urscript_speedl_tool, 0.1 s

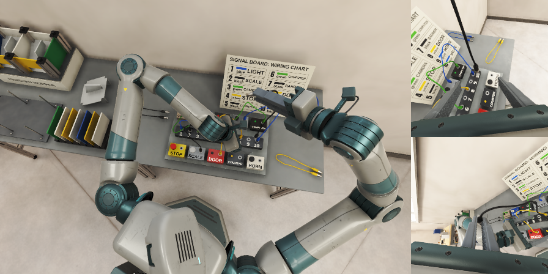R 148 549 325, -55 51 66, 46 85 -26, 12. L 163 903 326, 55 82 14, 25 1 -97, 100. Base. Camera 1157, 0 94 35, 100 0 0

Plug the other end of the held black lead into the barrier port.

speedl(in_tool([0.000, 0.000, 0.000, 0.00, 0.00, 0.00]), a=5) # right
rq_move(255) # right
speedl(in_tool([0.000, 0.000, 0.000, 0.00, 0.00, 0.00]), a=5) # left
rq_move(55) # left
set_base([0.000, 0.000, 0.00])
